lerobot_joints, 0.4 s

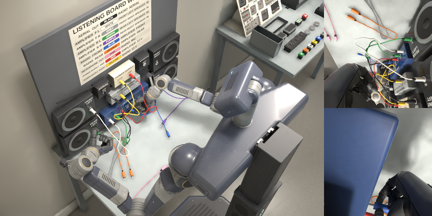R joints 14 44 -43 57 61 -65 126, 624 6 100, 36 91 -20, -8 -18 -98, 1, tips 14 35 105, 18 57 109, 7 45 62, -10 43 56, -22 42 50. L joints 62 40 -29 95 90 -104 153, 489 272 330, 67 -73 13, 21 35 91, 12, tips 18 -28 106, 18 -67 108, 7 -44 74, -10 -40 66, -21 -39 59. Torso joints 571. Base. Camera -272 718 1571, 42 -45 -79, -71 -70 2
{"right_j1.pos": 14.3, "right_j2.pos": 43.9, "right_j3.pos": -43.2, "right_j4.pos": 57.2, "right_j5.pos": 61.2, "right_j6.pos": -65.2, "right_j7.pos": 126.1, "right_grip.pos": 1, "right_thumb_x.pos": 13.9, "right_thumb_y.pos": 35.4, "right_thumb_z.pos": 105.3, "right_index_x.pos": 18.4, "right_index_y.pos": 56.7, "right_index_z.pos": 108.7, "right_middle_x.pos": 6.6, "right_middle_y.pos": 45.2, "right_middle_z.pos": 62.2, "right_ring_x.pos": -9.8, "right_ring_y.pos": 42.9, "right_ring_z.pos": 55.5, "right_little_x.pos": -21.8, "right_little_y.pos": 41.7, "right_little_z.pos": 50.5, "left_j1.pos": 61.7, "left_j2.pos": 40.3, "left_j3.pos": -29.1, "left_j4.pos": 95.0, "left_j5.pos": 90.3, "left_j6.pos": -103.6, "left_j7.pos": 152.6, "left_grip.pos": 13, "left_thumb_x.pos": 17.7, "left_thumb_y.pos": -27.7, "left_thumb_z.pos": 106.1, "left_index_x.pos": 17.7, "left_index_y.pos": -66.7, "left_index_z.pos": 107.9, "left_middle_x.pos": 6.6, "left_middle_y.pos": -43.6, "left_middle_z.pos": 74.1, "left_ring_x.pos": -9.6, "left_ring_y.pos": -39.9, "left_ring_z.pos": 65.7, "left_little_x.pos": -21.2, "left_little_y.pos": -38.8, "left_little_z.pos": 59.3, "t1.pos": 570.9, "forward.pos": 0.0, "left.pos": 0.0, "turn_left.pos": 0.0}

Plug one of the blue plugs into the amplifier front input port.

{"right_j1.pos": 13.5, "right_j2.pos": 45.2, "right_j3.pos": -42.6, "right_j4.pos": 55.2, "right_j5.pos": 61.9, "right_j6.pos": -64.4, "right_j7.pos": 125.3, "right_grip.pos": 0, "right_thumb_x.pos": 19.5, "right_thumb_y.pos": 52.0, "right_thumb_z.pos": 96.6, "right_index_x.pos": 22.4, "right_index_y.pos": 39.0, "right_index_z.pos": 96.7, "right_middle_x.pos": 6.5, "right_middle_y.pos": 45.2, "right_middle_z.pos": 62.2, "right_ring_x.pos": -10.1, "right_ring_y.pos": 42.4, "right_ring_z.pos": 56.0, "right_little_x.pos": -21.3, "right_little_y.pos": 41.2, "right_little_z.pos": 50.9, "left_j1.pos": 61.6, "left_j2.pos": 40.4, "left_j3.pos": -29.1, "left_j4.pos": 94.8, "left_j5.pos": 90.2, "left_j6.pos": -103.5, "left_j7.pos": 152.5, "left_grip.pos": 13, "left_thumb_x.pos": 17.6, "left_thumb_y.pos": -28.1, "left_thumb_z.pos": 106.0, "left_index_x.pos": 18.0, "left_index_y.pos": -66.8, "left_index_z.pos": 107.1, "left_middle_x.pos": 6.7, "left_middle_y.pos": -43.6, "left_middle_z.pos": 74.2, "left_ring_x.pos": -9.6, "left_ring_y.pos": -39.8, "left_ring_z.pos": 65.6, "left_little_x.pos": -21.0, "left_little_y.pos": -38.7, "left_little_z.pos": 59.3, "t1.pos": 571.0, "forward.pos": 0.3, "left.pos": 0.0, "turn_left.pos": 0.0}
